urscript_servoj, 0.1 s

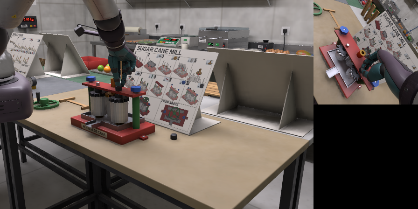R joints 66 57 82 126 -76 30 15, 441 68 174, -1 -3 -100, 71 70 -2, 4, tips 13 36 123, 23 54 124, 6 57 125, -10 42 58, -21 41 53. Torso joints 783. Base. Camera 4 -839 391, 52 81 -28, 84 -54 1
servoj([1.1482, 0.9894, 1.4267, 2.2006, -1.3294, 0.5305, 0.2642])
rq_move(244)
set_thumb([0.013, 0.036, 0.123])
set_index([0.023, 0.054, 0.124])
set_middle([0.006, 0.057, 0.125])
set_ring([-0.010, 0.042, 0.058])
set_little([-0.021, 0.041, 0.053])
set_torso([0.783])
set_base([0.000, 0.000, 0.0000])

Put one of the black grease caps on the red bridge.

servoj([1.1365, 0.9970, 1.3810, 2.2109, -1.3712, 0.5052, 0.2867])
rq_move(255)
set_thumb([0.017, 0.053, 0.118])
set_index([0.022, 0.048, 0.122])
set_middle([0.006, 0.048, 0.121])
set_ring([-0.010, 0.043, 0.056])
set_little([-0.021, 0.041, 0.052])
set_torso([0.782])
set_base([0.000, 0.000, 0.0002])
